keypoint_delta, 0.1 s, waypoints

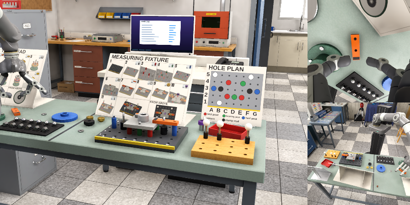R -623 384 1498, 2 100 0, 90 -2 43, 34, tips 0 -30 158, 30 125 157, 0 27 160, -30 125 157. Base. Camera 440, 0 26 97, 100 -1 0

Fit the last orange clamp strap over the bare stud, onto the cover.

R495523502493501501503501502t500500500i500500500m500500500r500500501 B500500500
